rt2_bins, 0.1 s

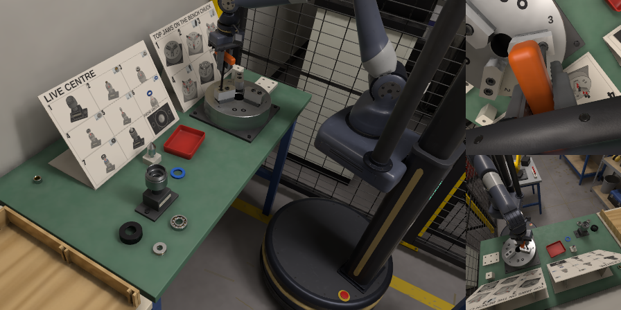R 502 291 220, 0 1 -100, 12 99 1, 20. Base. Camera -291 1123 863, 47 -57 -67, -70 -71 11

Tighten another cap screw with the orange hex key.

0 128 128 127 128 128 126 255 128 128 128
